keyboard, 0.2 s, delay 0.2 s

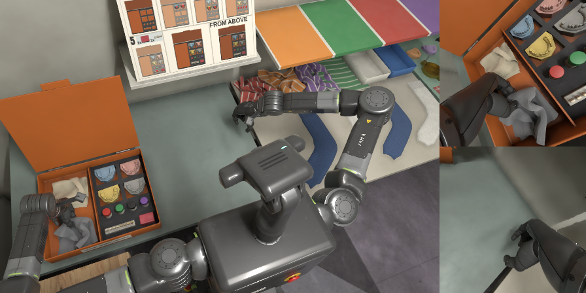R 158 1003 697, 3 100 -9, -71 9 70, 25, tips 14 19 124, 15 74 125, 6 44 74, -10 40 66, -21 39 59. L -425 1061 313, 14 91 -39, 30 -41 -86, 1, tips 15 -40 123, 22 -56 124, 4 -55 124, -13 -52 122, -28 -53 109. Base. Camera 1901, 6 86 51, 100 -7 0

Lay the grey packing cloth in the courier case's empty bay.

L> a2 f3 w6 k1 x1
